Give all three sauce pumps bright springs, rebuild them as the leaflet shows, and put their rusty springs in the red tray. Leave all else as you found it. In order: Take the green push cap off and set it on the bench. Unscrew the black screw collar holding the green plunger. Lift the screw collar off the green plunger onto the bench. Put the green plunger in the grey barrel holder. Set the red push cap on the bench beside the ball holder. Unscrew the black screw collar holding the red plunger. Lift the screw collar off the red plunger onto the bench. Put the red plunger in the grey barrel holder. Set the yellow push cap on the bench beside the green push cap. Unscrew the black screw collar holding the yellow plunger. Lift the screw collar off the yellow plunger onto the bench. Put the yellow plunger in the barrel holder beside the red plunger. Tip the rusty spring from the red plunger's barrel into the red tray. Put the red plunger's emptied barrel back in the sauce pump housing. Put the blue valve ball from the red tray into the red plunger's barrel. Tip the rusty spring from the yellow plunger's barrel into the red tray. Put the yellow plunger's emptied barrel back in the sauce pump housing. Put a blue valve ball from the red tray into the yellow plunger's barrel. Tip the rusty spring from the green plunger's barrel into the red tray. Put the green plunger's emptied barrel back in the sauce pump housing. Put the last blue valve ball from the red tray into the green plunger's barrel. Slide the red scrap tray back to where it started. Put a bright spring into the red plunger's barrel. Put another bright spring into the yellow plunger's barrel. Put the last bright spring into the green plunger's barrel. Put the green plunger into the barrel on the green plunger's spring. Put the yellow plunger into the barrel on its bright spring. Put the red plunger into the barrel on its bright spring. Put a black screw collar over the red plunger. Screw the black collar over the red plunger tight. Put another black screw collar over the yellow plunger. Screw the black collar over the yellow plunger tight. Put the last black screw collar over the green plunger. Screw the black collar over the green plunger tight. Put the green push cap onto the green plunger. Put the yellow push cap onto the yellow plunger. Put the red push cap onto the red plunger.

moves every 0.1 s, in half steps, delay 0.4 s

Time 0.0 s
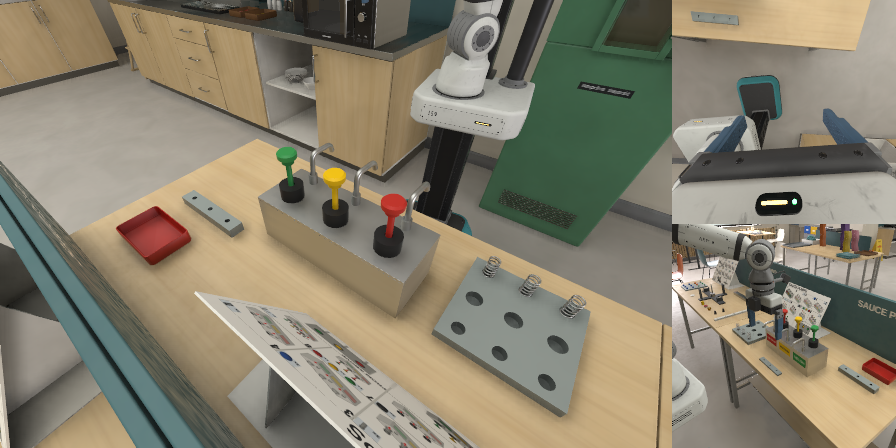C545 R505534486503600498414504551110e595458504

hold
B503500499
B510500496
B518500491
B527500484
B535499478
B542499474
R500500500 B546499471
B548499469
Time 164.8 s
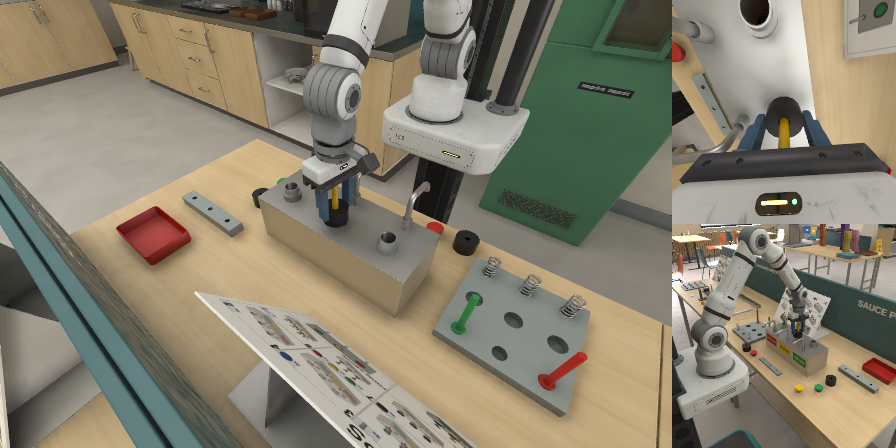C545 R500604362503600503439504421052e537477415

R499500503500404500500
R498500501500408500500
R499500503500424500500
R499500503500444500500
R501500502500470500500
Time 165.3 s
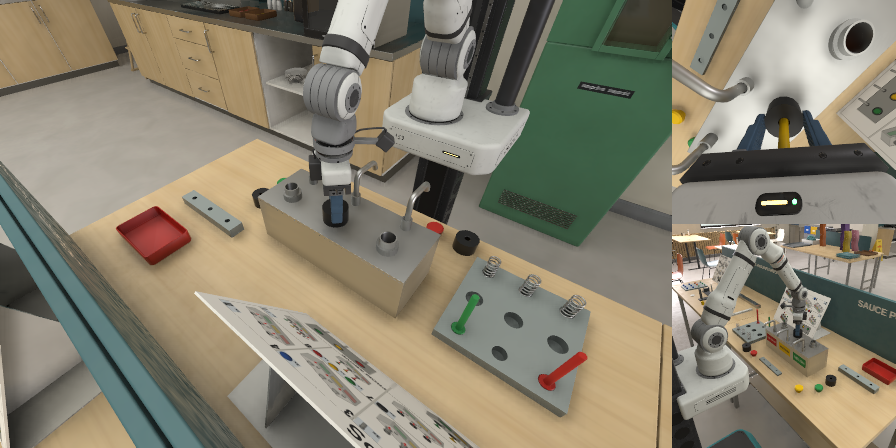C545 R500604363499600504524504403052e537477415

R501500502500490500500
hold
hold
R501500502500500500514
hold
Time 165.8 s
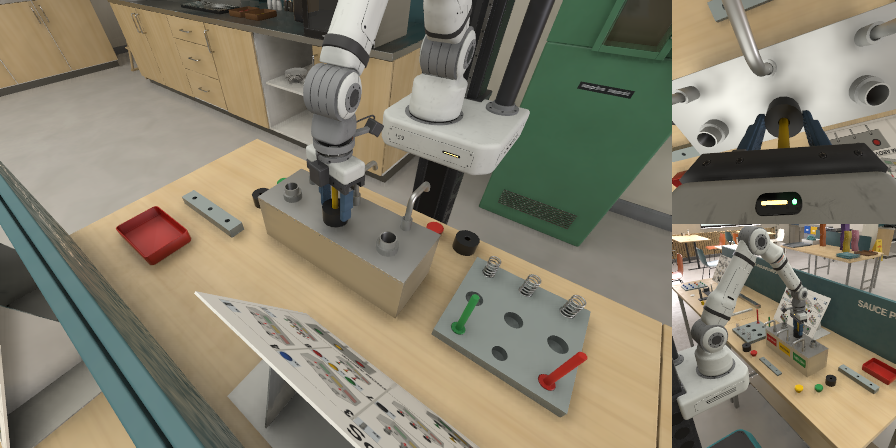C545 R500604363498600503562504422052e537477415

hold
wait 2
R499500498
R499500498500510500500
R500500500500530500500
R500500500500554500500
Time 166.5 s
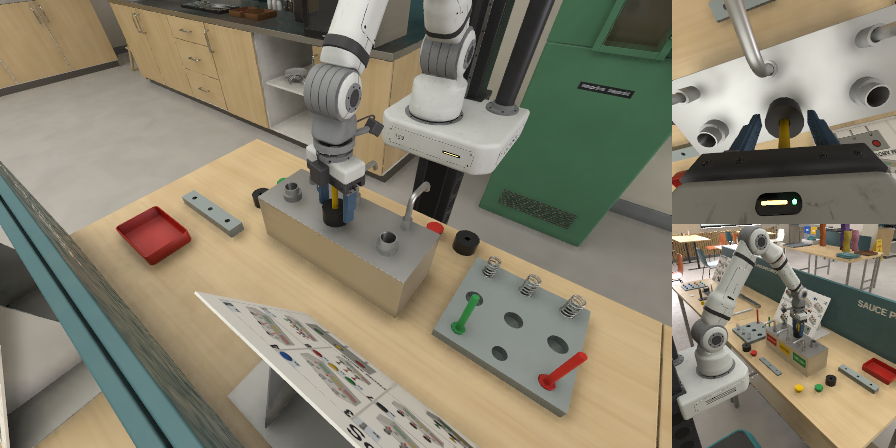C545 R500604363498600503562504422066e537477415

R500498500500578500500
R500500500500592500500
R500500500500596500500
R500500500500598500500
R500500500500598500500
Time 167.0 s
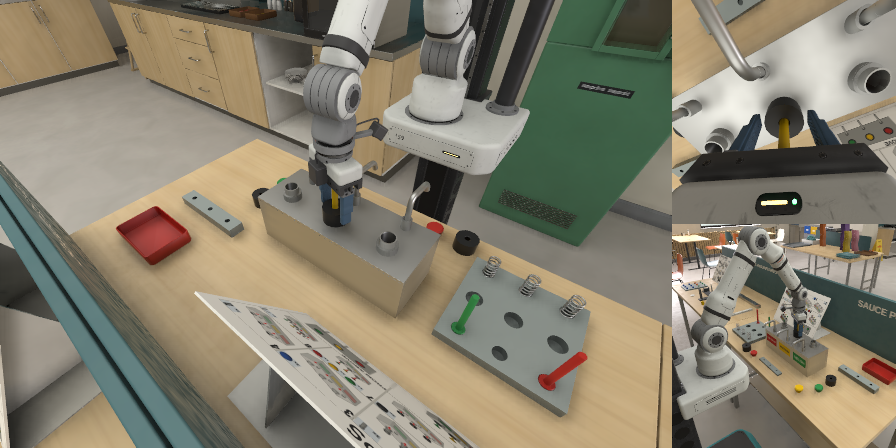C545 R500604363499600504544504410066e537477415

R501500502500596500500
R501500502500596500500
R500500500500596500500
R500500500500596500500
R500500500500598500500
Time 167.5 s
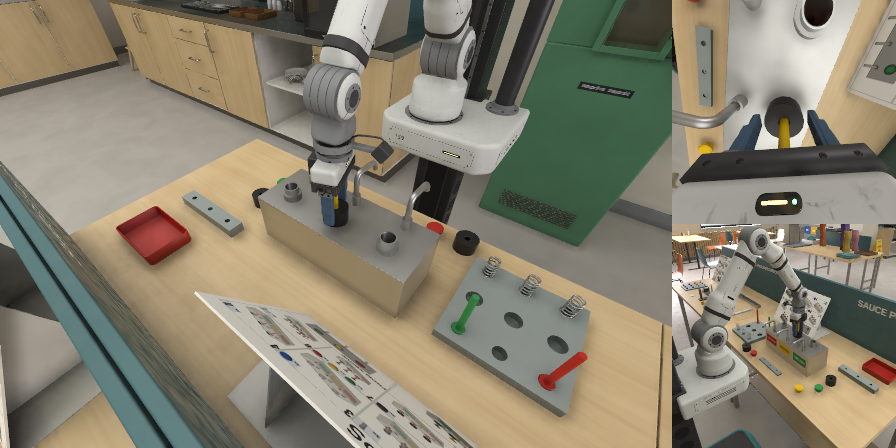C545 R500604362502600503449504414066e537477415

R500498500500598500500
R500498500500596500500
R500500500500596500500
R501500502500596500500
R501500502500596500500
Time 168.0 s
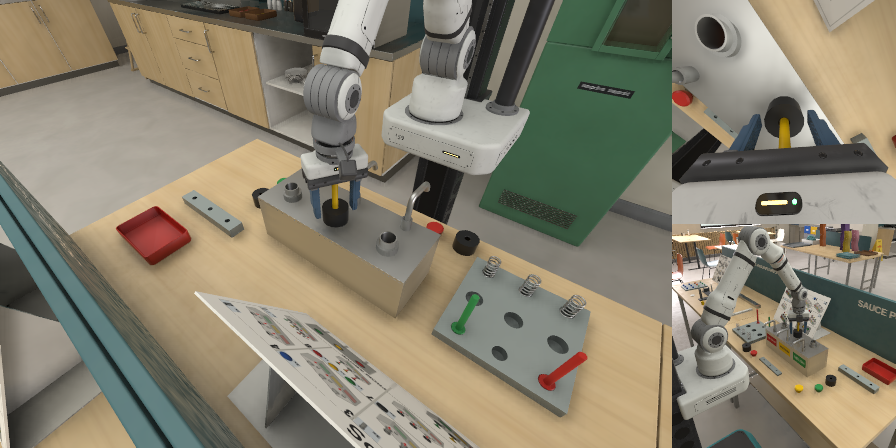C545 R499604362504600500401504487066e537477415

R500500500500598500500
R500500500499598498500
R500500500499596498500
R500498500500596500500
R500498500500596500500
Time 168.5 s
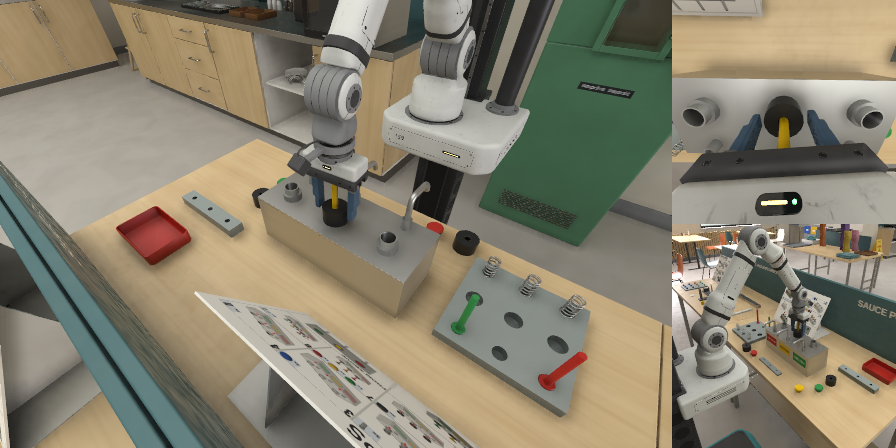C545 R499604363502600497429503570066e537477415

R500500500500598500500
R501500502500598500500
R501500502500596500500
R500498500500596500500
R500498500500596500500
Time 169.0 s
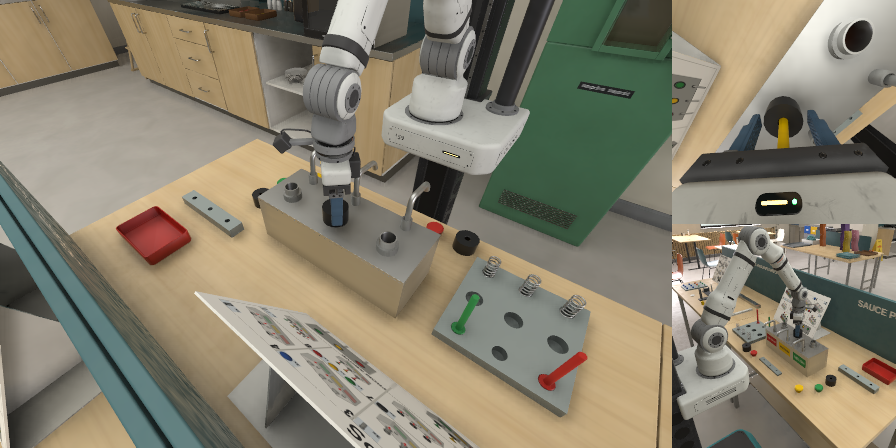C545 R499604364499600496512504599066e536477415

R500500500500586500500
R500500500500568500500
R500500500500542500500
R500500500500518500500
hold
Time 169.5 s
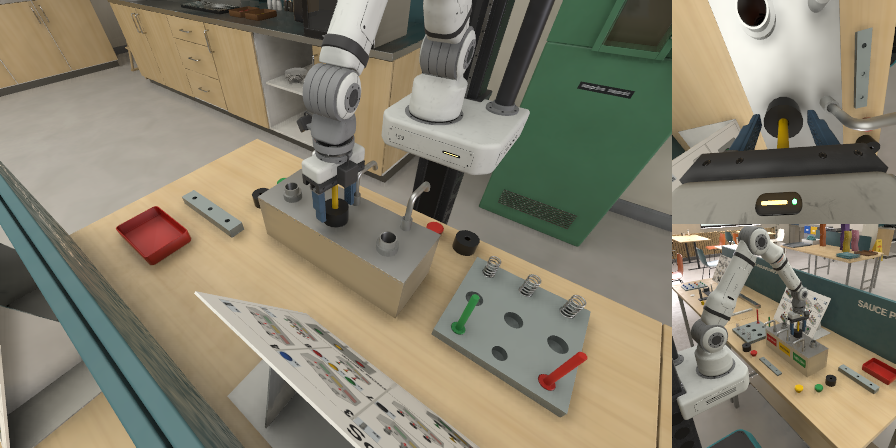C545 R500604364497600498585504552066e537477415

hold
R500498500500500500460
R500498500500500500460
R500500500500498500460
R501500502500498500460
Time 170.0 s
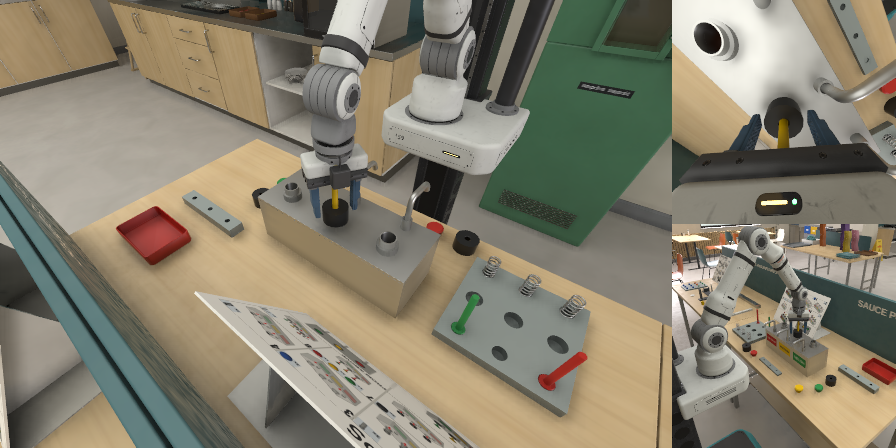C545 R500604364496600499596504528066e536477415

R501500502500500500460
R501500502500500500490
R501500502500500500490
R501498502500500500490
R501496502500490500500
R501496502500470500500
R501496502500444500500
R501496502500422500500
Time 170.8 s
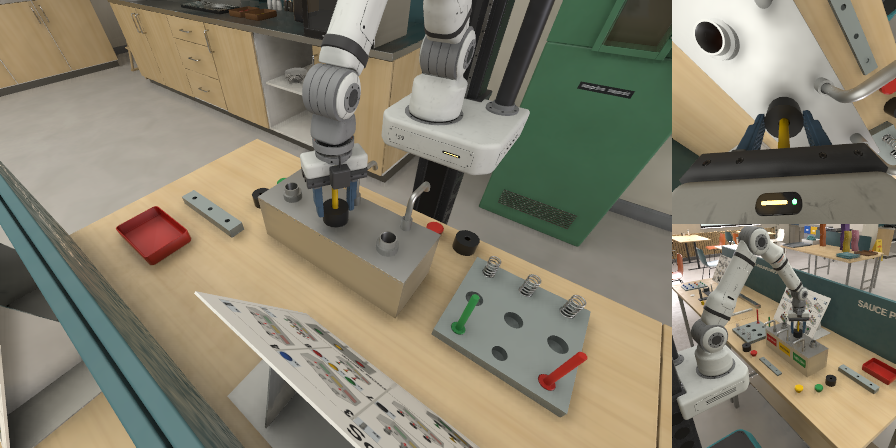C545 R500604364496600499596504528053e537477415

R501496502500408500500
R501496502500402500500
R501496502500402500500
R501496502500402500500
R503496501500402500500
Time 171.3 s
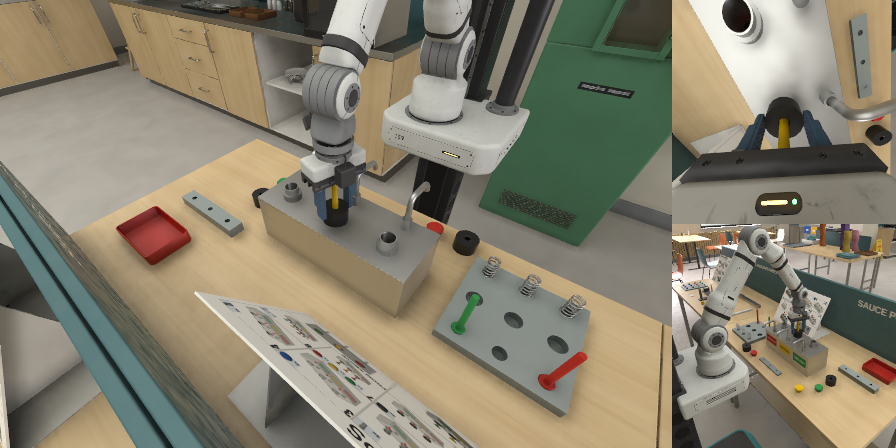C545 R499604364497600498573504568052e537477415

R503496501500402500500
R503496501500400500500
R503496501500400500500
R503498501500402500500
R501498502500402500500
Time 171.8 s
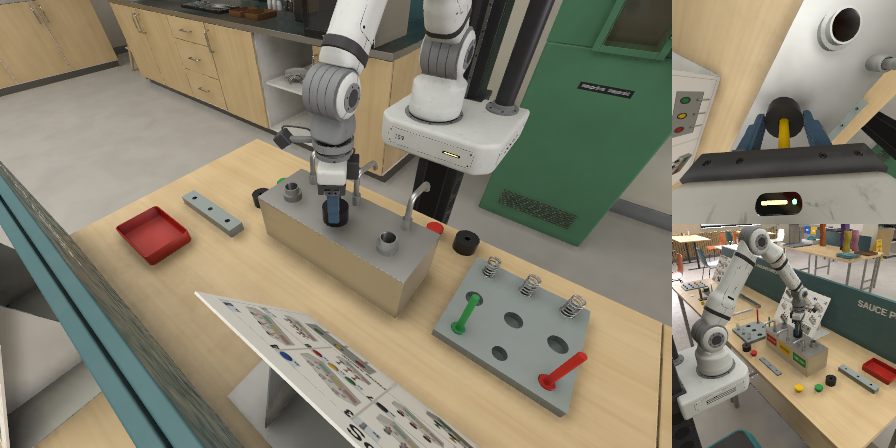C545 R499604363500600496491504600052e537477415

R502498504500402500500
R502498504500402500500
R502498504500402500500
R502498504500402500500
R502498504500402500500
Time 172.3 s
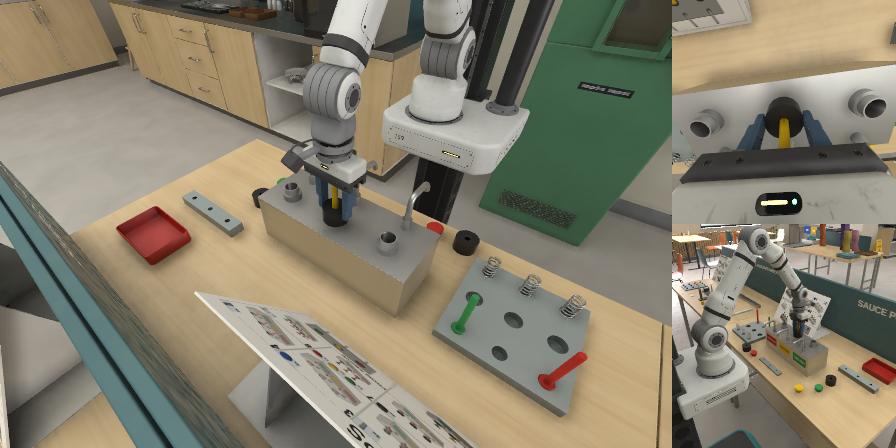C545 R499603363503600498421504561052e537477415

R501498502500402500500
R501498502500402500500
R501498502500402500500
R501498502500402500500
R501498502500402500500
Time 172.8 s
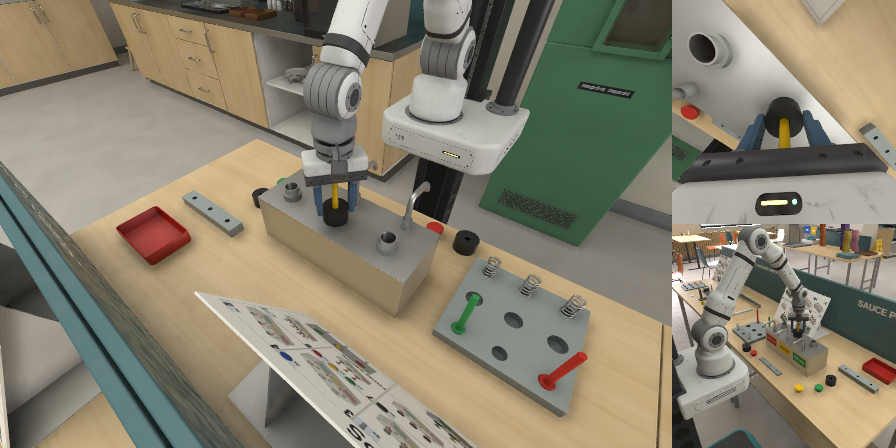C545 R499603362504600500403504475052e537477415

R499498503500402500500
R499498503500402500500
R499500503500404500500
R499500503500404500500
R498500501500414500500
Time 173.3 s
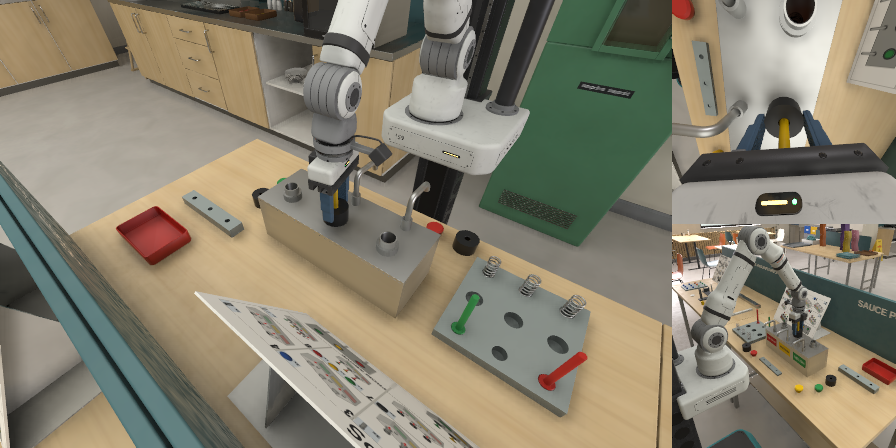C545 R500603362502600503461504408052e537477415

R498500501500432500500
R498500501500458500500
R500500500500482500500
hold
hold
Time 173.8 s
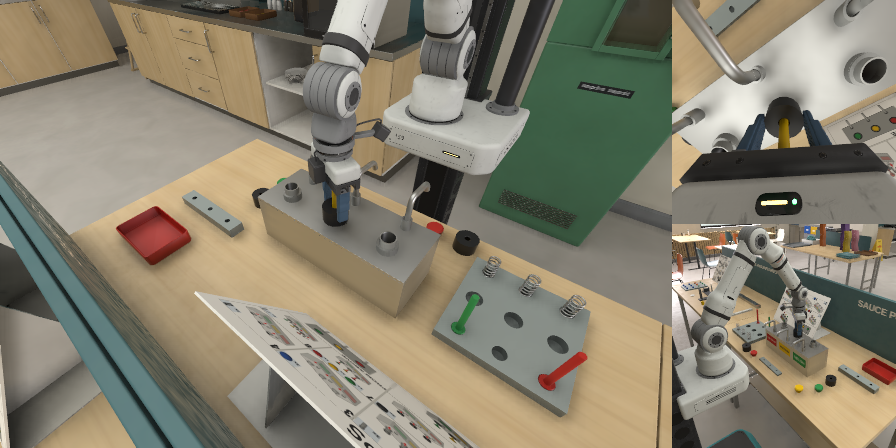C545 R500603363499600503546504411052e537477416

R500500500500500500514
hold
hold
hold
R500500500500504500500
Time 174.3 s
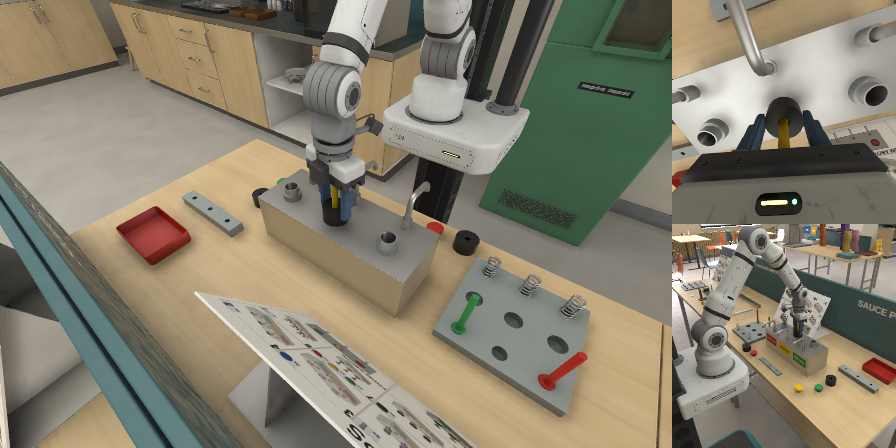C545 R500603363498600503563504422052e537477416

R498500501500520500500
R498500501500542500500
R500498500500568500500
R500498500500586500500
R501500502500594500500
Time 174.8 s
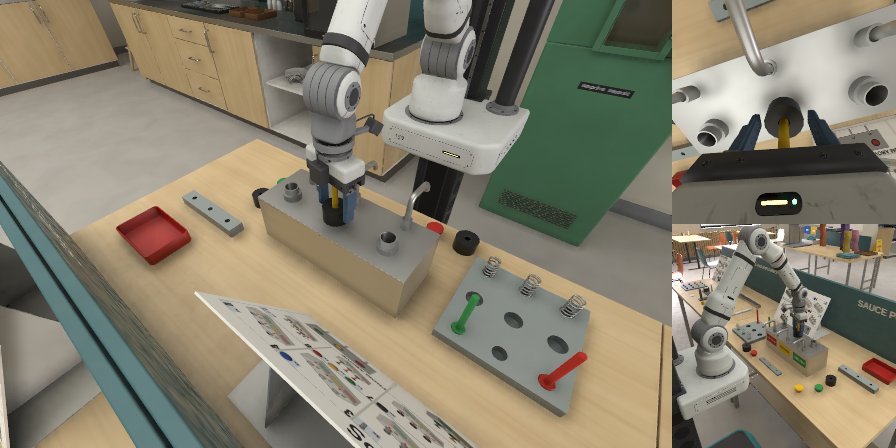C545 R500603363498600503560504420066e537477415

R501500502500596500500
R500500500500598500500
R500500500500598500500
R500498500502596499500
R500498500502596499500
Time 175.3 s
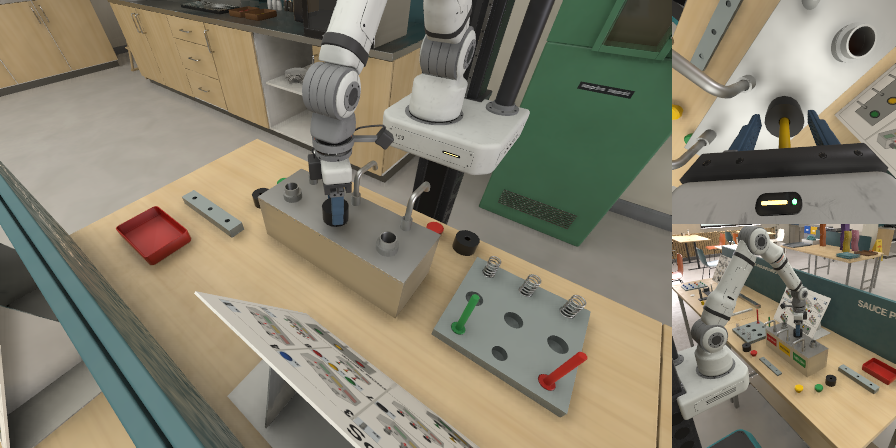C545 R500603363501600503493504400066e537477416

R500500500500596500500
R500500500500596500500
R501500502500598500500
R500500500500598500500
R500498500500596500500
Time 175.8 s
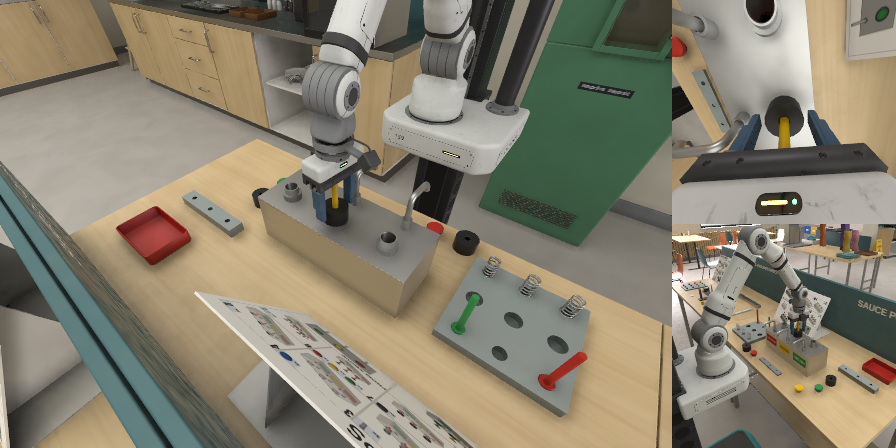C545 R499603363504600502422504437066e537477415

R500498500500596500500
R501500502500596500500
R501500502500598500500
R500500500500598500500
R500500500500596500500
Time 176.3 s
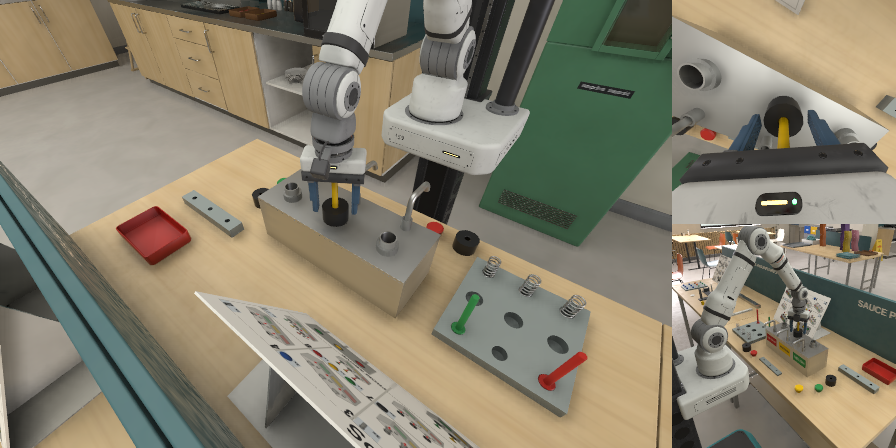C545 R499603363504600499403504523066e537477416

R500500500500596500500
R500502500500596500500
R500502500500596500500
R500500500500598500500
R502498499500598500500
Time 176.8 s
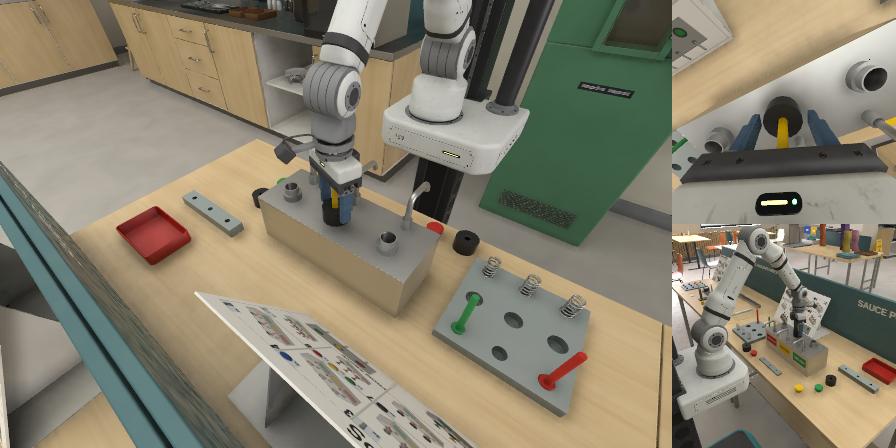C545 R499603363501600496459504591066e537477416

R502498499500596500500
R500500500500596500500
R500500500500594500500
R500498500498576501500
R500498500498554501500
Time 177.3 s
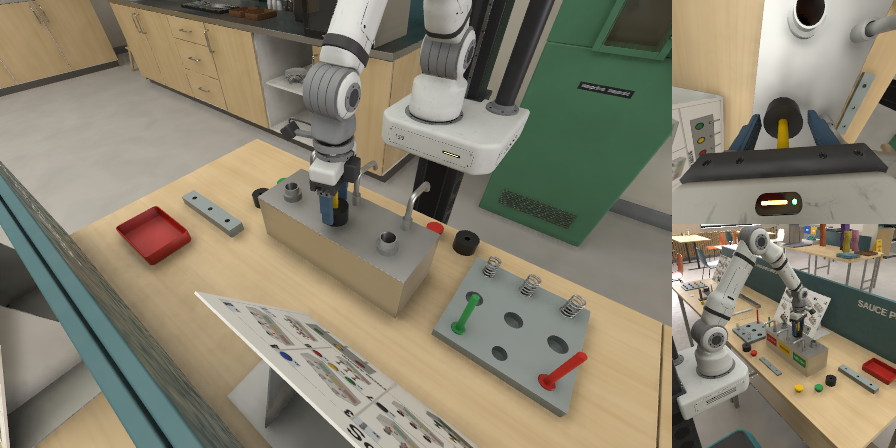C545 R499603364498600497555504584066e537477415

R500500500500530500500
hold
hold
R500498500500500500460
R500498500500500500460
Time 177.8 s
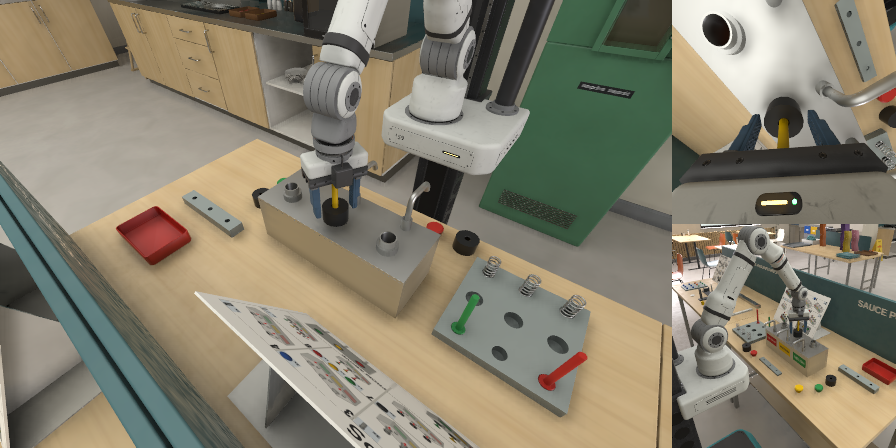C545 R500603364496600499594504532066e537477416

R500500500500500500460
R500500500500500500460
R500500500500500500490
R500500500500500500490
R500500500500500500490
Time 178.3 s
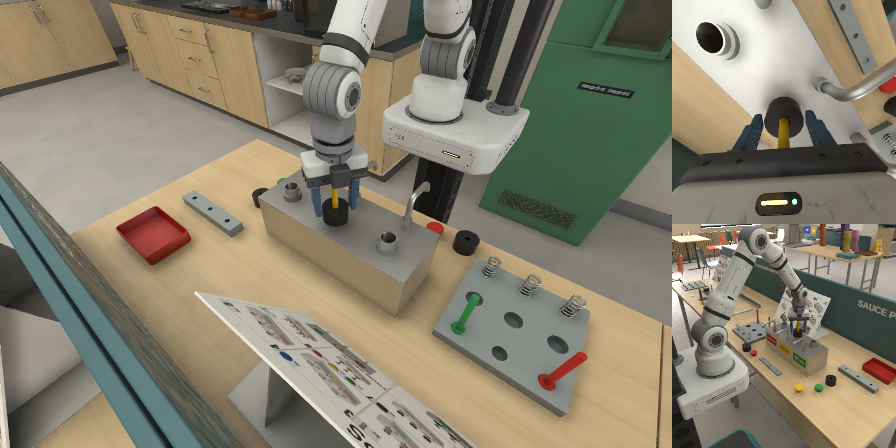C545 R500603364496600499596504528054e537477415

R501498502
R501496502500496500500
R501496502500480500500
R501496502500458500500
R501496502500432500500
R501496502500412500500
R501496502500404500500
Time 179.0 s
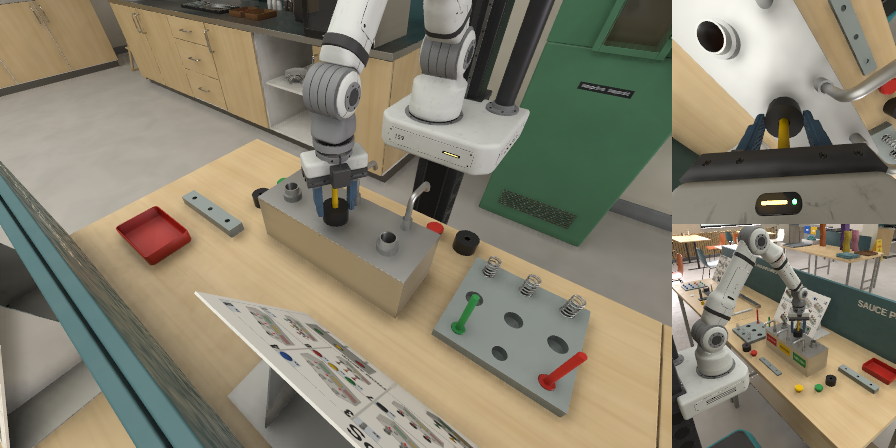C545 R500603364496600499594504534053e537477416

R501496502500404500500
R501496502500404500500
R501498502500402500500
R501498502500402500500
R501498502500402500500
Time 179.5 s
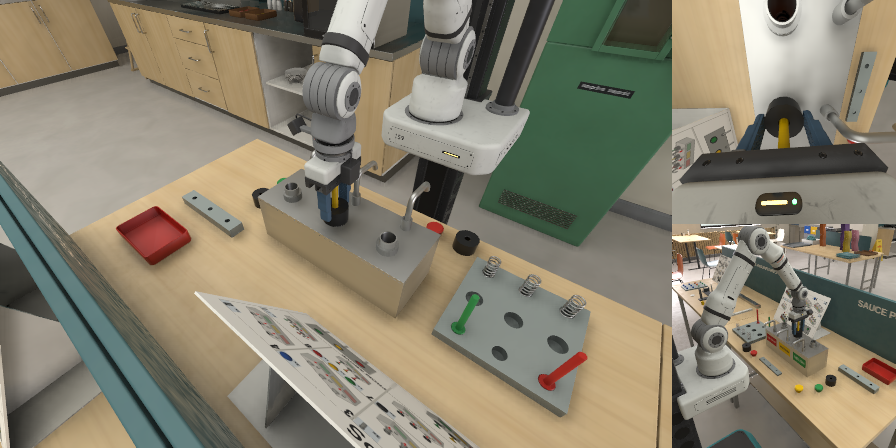C545 R499603364498600497551504586053e537477416

R501498502500402500500
R501498502500404500500
R501498502500404500500
R501498502500402500500
R501498502500402500500
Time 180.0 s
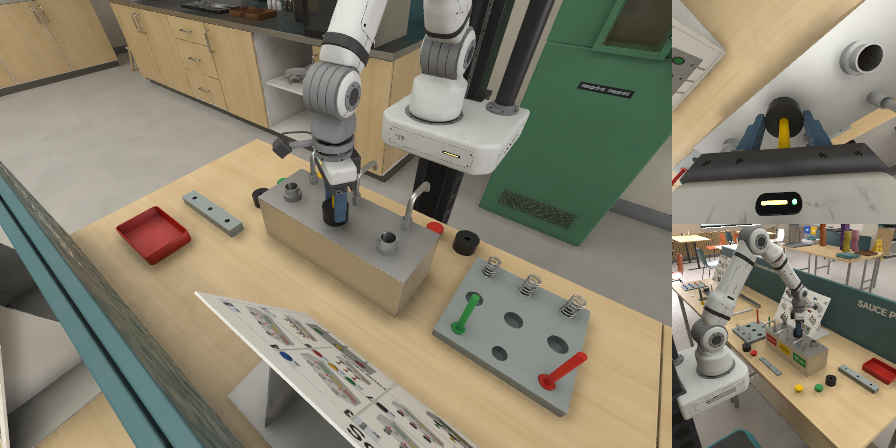C545 R499603363501600496455504589053e537477416

R501498502500404500500
R501498502500404500500
R501498502500402500500
R501498502500402500500
R499496503500404500500
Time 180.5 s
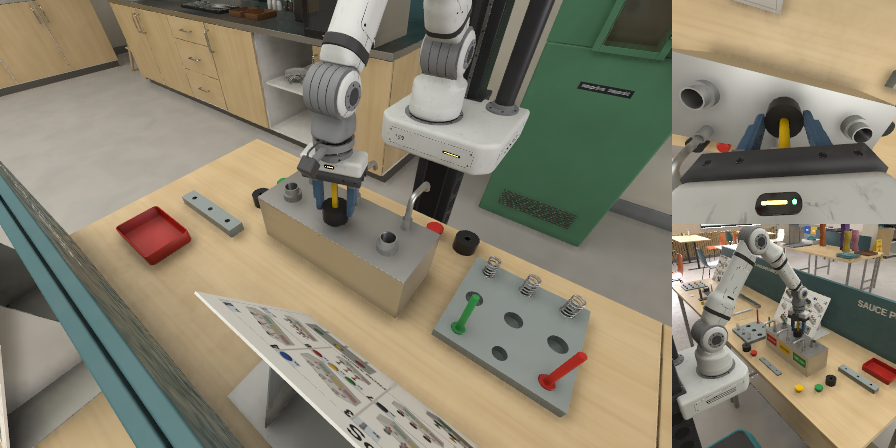C545 R499603362504600499402504519053e537477416

R499498503500404500500
R499498503500402500500
R499498503500402500500
R499498503500404500500
R499498503500404500500
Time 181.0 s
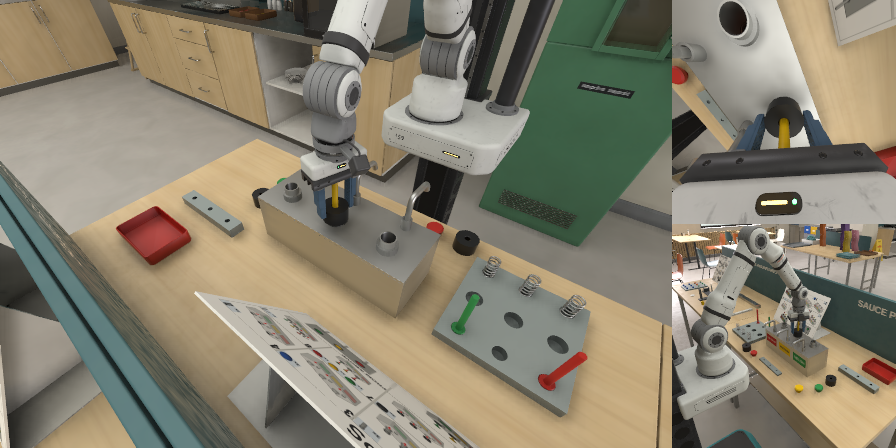C545 R500603362503600502419504442053e537477416

R499498503500402500500
R499500503500402500500
R501500502500406500500
R501500502500424500500
R501500502500444500500
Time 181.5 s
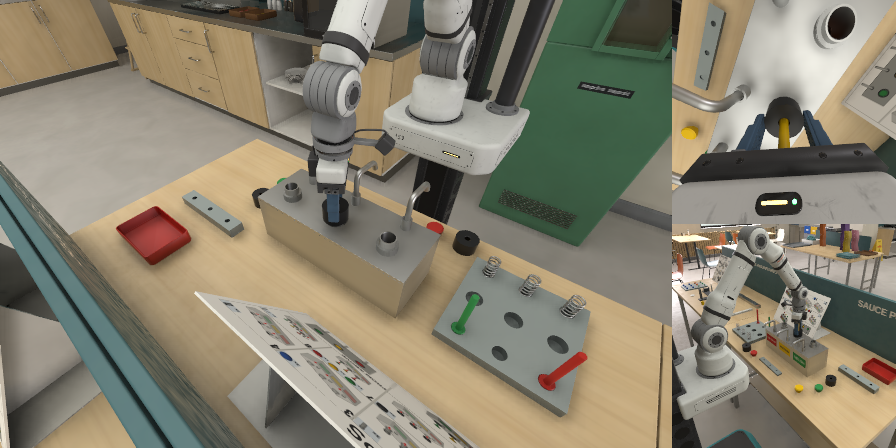C545 R500603363500600504506504400053e537477416

R501500502500470500500
hold
hold
R501500502500500500514
R501500502500500500513
